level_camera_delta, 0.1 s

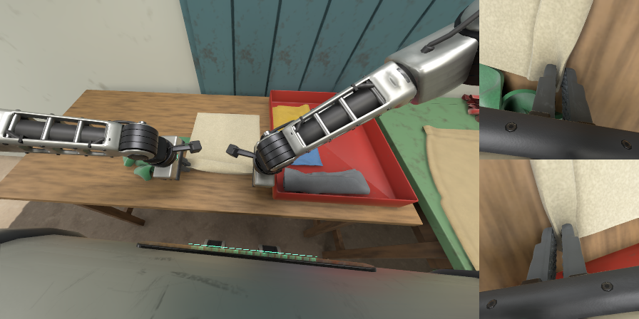R 53 448 233, -9 96 28, 7 -28 96, 8. L -173 450 254, 12 96 27, -5 27 -96, 9. Base. Head 5 58. Camera 1269, 0 85 53, 100 0 0

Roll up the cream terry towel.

R500503496500500500496 L500502497500500500499 B500500500
